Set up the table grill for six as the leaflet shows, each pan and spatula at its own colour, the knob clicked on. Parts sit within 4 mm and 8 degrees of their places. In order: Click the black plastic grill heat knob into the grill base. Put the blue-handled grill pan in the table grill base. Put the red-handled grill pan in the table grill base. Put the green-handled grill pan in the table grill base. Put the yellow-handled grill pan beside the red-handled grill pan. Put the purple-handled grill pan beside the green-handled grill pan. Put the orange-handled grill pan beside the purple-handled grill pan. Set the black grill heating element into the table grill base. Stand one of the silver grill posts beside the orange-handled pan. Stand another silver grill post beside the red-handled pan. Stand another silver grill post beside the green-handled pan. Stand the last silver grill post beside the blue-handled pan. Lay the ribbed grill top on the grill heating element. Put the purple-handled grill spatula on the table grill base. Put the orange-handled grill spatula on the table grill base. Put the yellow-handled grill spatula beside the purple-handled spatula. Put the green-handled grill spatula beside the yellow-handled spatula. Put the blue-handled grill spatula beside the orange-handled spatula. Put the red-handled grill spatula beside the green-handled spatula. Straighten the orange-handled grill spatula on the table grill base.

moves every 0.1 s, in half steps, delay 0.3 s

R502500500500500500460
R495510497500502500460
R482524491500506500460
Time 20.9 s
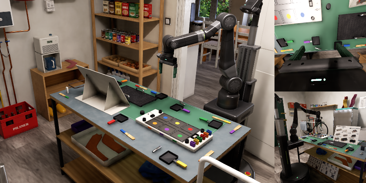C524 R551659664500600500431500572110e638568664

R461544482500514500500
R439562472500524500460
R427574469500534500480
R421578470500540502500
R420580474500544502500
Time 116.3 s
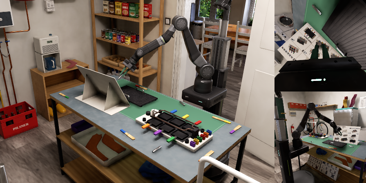C524 R470684730436576486577563493012e578581732

R538488396534474505500
R540490393536474505500
R541492389536474503500
R541494391534474503500
R539496390535474501500
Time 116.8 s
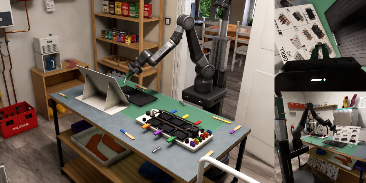C524 R480681702435576496571563532012e587578719

R538498388535474501500
R540502386535474501500
R542504387533476498500
R542506387532478498500
R541510389532478498500
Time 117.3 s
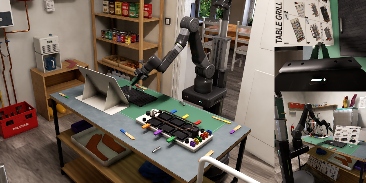C524 R490680671433574506557546567012e591580705

R541516391530480497500
R541522391527482499500
R541532391525482498500
R539540392523482498500
R534546403519486497500
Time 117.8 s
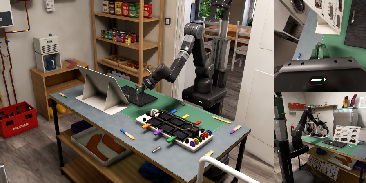C524 R502683640433573514542522588012e594587686

R529550421515490498500
R523544444511492499500
R515532467507494498500
R506516485504496499500
R503506497
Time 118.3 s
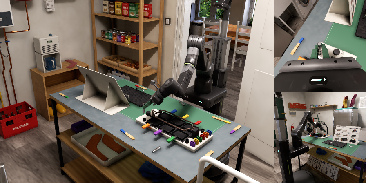C524 R511696614432571520530503595012e595603665

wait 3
R499498502
hold
R499502504
R498506506
R497506505
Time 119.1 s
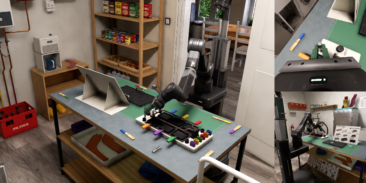C524 R512699610432570520528500596012e596607661

R497506505
R499508504
R499510502
R499508502
R499508504
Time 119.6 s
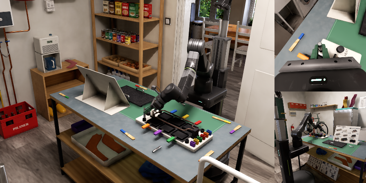C524 R511701611432570520528500596012e595608661

R499510502
R499508502
R501506502
R499508502
R499508502
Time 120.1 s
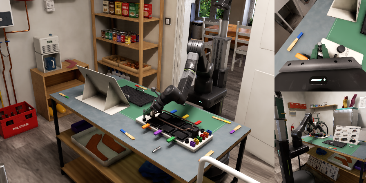C524 R511704611432570520528500596012e594610660

R499506502
hold
hold
hold
hold
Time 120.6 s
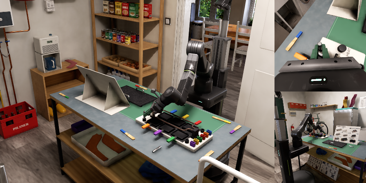C524 R511706611432570520528500596012e594611659

R499498502498500499514
R499498502498500499513
hold
hold
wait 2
R504496501
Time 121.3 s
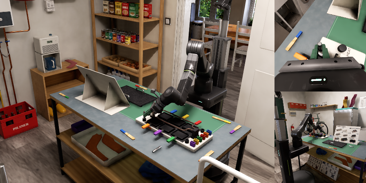C524 R511706611432571520528500596022e594611659

R511482499
R517466498502498501500
R524456502505496497500
R534456513512492495500
R552462536524484488500
R573474560538474481500
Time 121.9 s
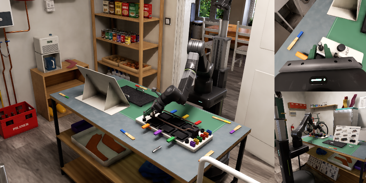C524 R513703611432571520528500596025e595608660

R584486576548464473500
R585494584559458466509
R586502589562452460500
R584508588563448457500
R581512587562448452500
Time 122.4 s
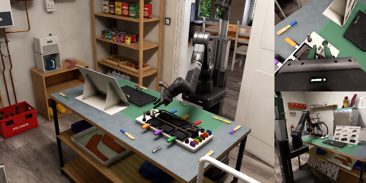C524 R529695622438574526506471596025e604596668

R577516586561448448500
R577520586558446445500
R577520584554446444500
R579522587551448441500
R580526589549450440500
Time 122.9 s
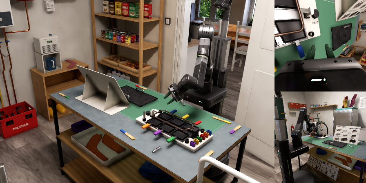C524 R551697645452576543446436554034e613588675

R581532587544452441500
R580536583539456444500
R572538573531466454500
R559538559522476464500
R541532542512486476500
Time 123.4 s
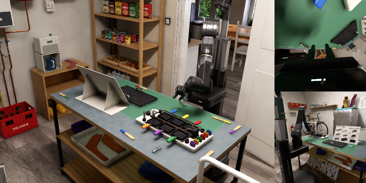C524 R572704668468574559406467490034e618585677

R524524525506492485500
R512512511
hold
R501498502500500500500
hold
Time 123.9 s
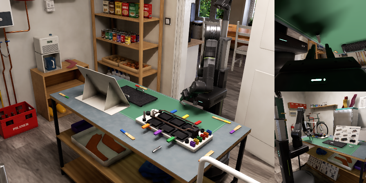C524 R586713682476571566406499466034e622587672

R499500502
hold
R499510502500496500500
R501524502500492500500
R502532501500492500500
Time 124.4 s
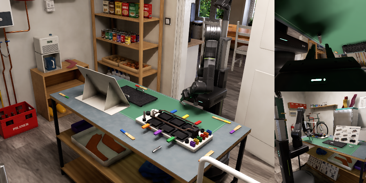C524 R587714682476571567406500466034e622588672

R500532500
R499526502
R501520502
R502510501
hold
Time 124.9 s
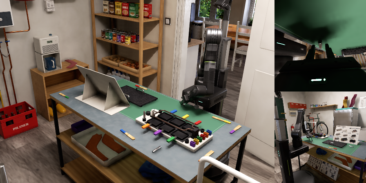C524 R587721682473571566408500462034e622592667

R499502502
R499502502500500500466
hold
hold
hold
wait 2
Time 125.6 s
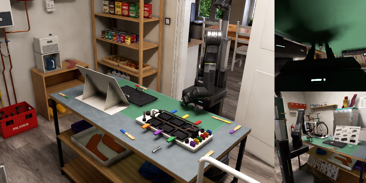C524 R587722682473570566408500462034e622594664

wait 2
R501482504498500499500
R500462500497500497500
R503444482490498491500
R505438458483498485500
R509440426475496479500
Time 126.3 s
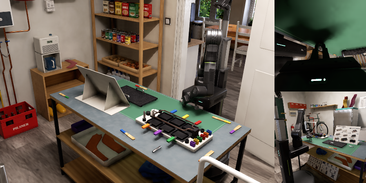C524 R587720681473571565408500462012e622593666

R510448399466494472500
R512458383459494467500
R512466377454492463500
R513472373449490464500
R514476369448490464500
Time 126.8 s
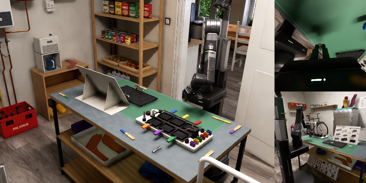C524 R589705662486588545410508457012e624580682

R514478369446490463500
R511480371443490464500
R511484371443492466500
R512488369445492467500
R514494367447492472500
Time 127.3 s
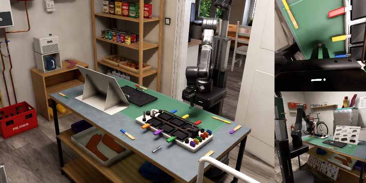C524 R593698627517599500419514443012e620578687

R513496371453494475500
R511504387460496479500
R508510407469498484500
R505514435480498491500
R502514461489500495500
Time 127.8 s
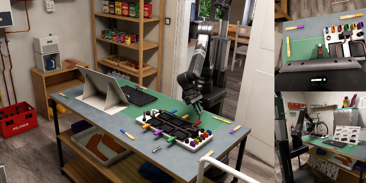C524 R596695591543581459427505432012e611586677

R502510484495502497500
hold
hold
hold
hold
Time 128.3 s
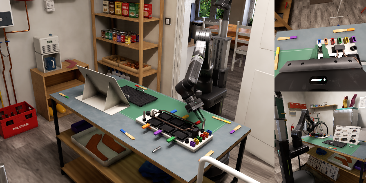C524 R597698578548571449427500431012e606595669

hold
R499498504
R500500506
R500500506
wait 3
R499498502498500501500
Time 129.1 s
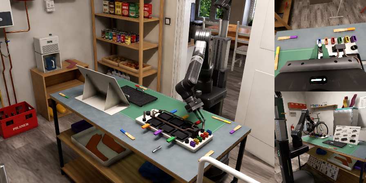C524 R597699578548571449427500431012e606595669

R498500501
R498504501
R499506502
R499506502
R499506504
R499508504
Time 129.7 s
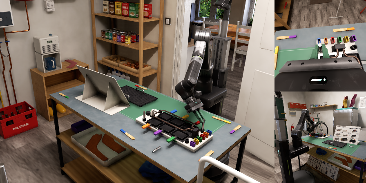C524 R596700578548571448427499431012e606595668

R499510504
R499510504500500500500
R499508504
R499508504
R499506504
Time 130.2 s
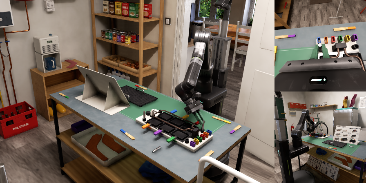C524 R596702578548571448427499431012e605596667

hold
hold
R499498502500500500514
R499498502500500500513
hold
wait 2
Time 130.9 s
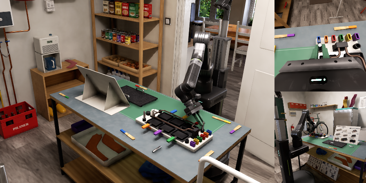C524 R596704578548570448427499431012e604597666

hold
R501496504
R496484509
R488470513499500502500
R480464511498498506500
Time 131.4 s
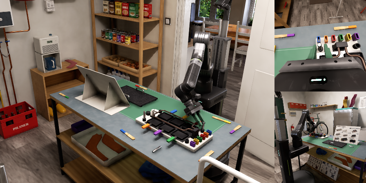C524 R596704578548571448427499431025e604597666

R474464506497494510500
R448472486493484527500
R420480467486474546500
R403492454484464562500
R396500448485456573509
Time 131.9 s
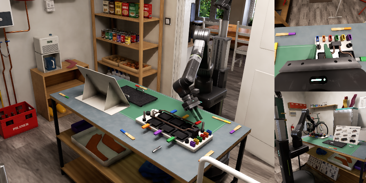C524 R591696580545573449430493429025e604594670

R398506448490450578500
R402510449493448581500
R405514450500446581500
R404520450504446580500
R400530447510446579500
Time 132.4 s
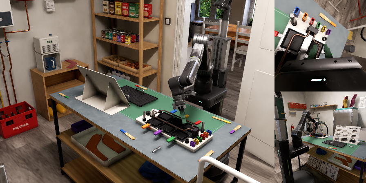C524 R564696566515586451481454413034e602600664

R402538448515446578500
R413546452517452569500
R425550462518460556500
R445548473514474541500
R467538483508484525500
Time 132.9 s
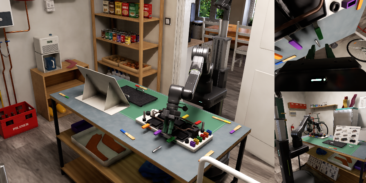C524 R537704552475587457555476420034e600617651

R487522495503492511500
R496506501
R499498502
hold
R501500502
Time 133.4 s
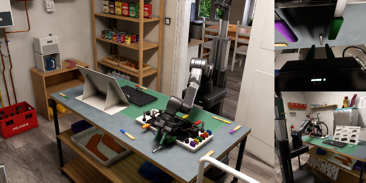C524 R527714547460582459572500430034e597634644

R504510501499500502500
R508524500
R508532502
R503530503
R501524504
R501516502
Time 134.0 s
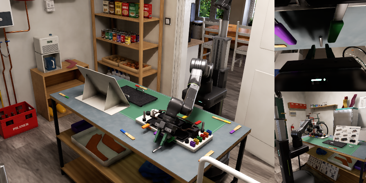C524 R528717546460582459572500430034e598635643

R499506502
hold
hold
R501500504498498499466
hold
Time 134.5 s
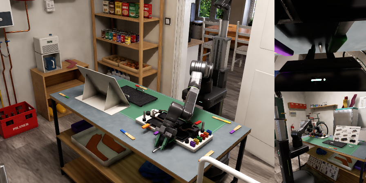C524 R528723546460582459572500430034e597638642

R499498502500500500500
R499498502
hold
hold
hold
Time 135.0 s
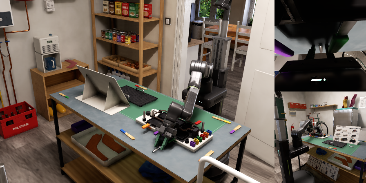C524 R528723546460582458572500431031e597638642

hold
R501478502498502499500
R503458503495506495500
R510438503481522477500
R514432502469538459500
R524432504462550447500
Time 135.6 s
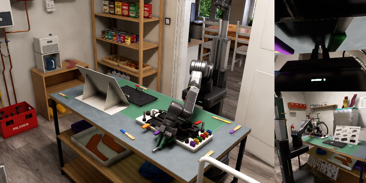C524 R528720546460582458571499430012e597637642

R534440505460556438500
R542448507463556435500
R546456508466554431500
R550464507469554430500
R552470507474554427500
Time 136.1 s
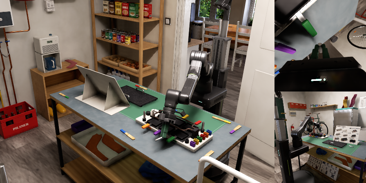C524 R535704546477581446525451416012e597624649

R555476510479552424500
R559480513481548423500
R560488514483546421500
R563496512486544420500
R563504512490540427500
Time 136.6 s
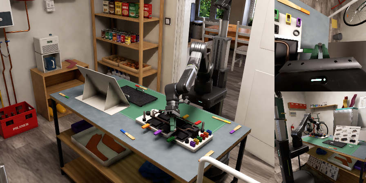C524 R549696548499573432445442439012e598612656

R559510511494532436500
R547516508496520453500
R531518506498512468500
R515512504500506484500
hold
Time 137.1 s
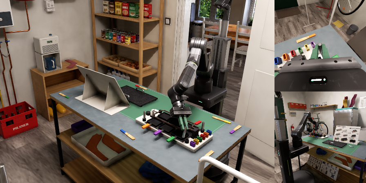C524 R565696551516560422404490473012e598606661

R501498504
hold
hold
R499500502498500501500
R501502502
R501506502
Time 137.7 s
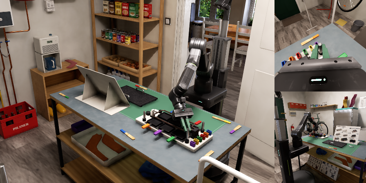C524 R568699551519558421403500477012e598606661

R499506502
R498506501
R499506504
R499508504
R499508504
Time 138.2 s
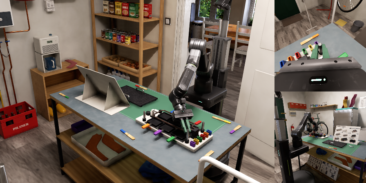C524 R568701551519557420403499477012e597607660

R499508504
R501508504
R499508504
R499508504
hold
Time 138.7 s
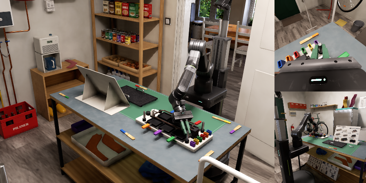C524 R568703551519557420403499477012e596609659

hold
R499498504500500500515
R499498504500500500513
hold
hold
hold
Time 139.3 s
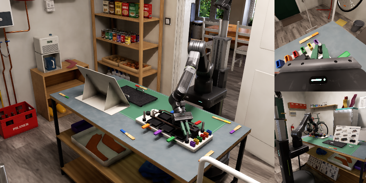C524 R568705551519557420403500477012e596610659

hold
R501496502
R499482512
R496468522
R489464532501500502500
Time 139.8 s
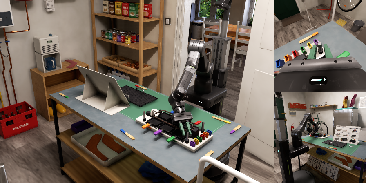C524 R568705551519557420403500477025e596610659

R483466543503500503500
R467474564507500504500
R453482583511498507500
R443490599514498510500
R439496606517498513509
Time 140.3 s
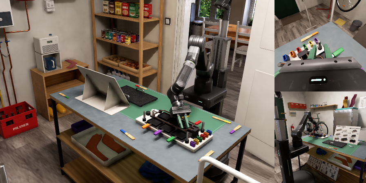C524 R565697559518559421403498477025e596603664

R439500608519498513500
R439502608519498513500
R434504609521498514500
R432504610525496517500
R429504612525496517500
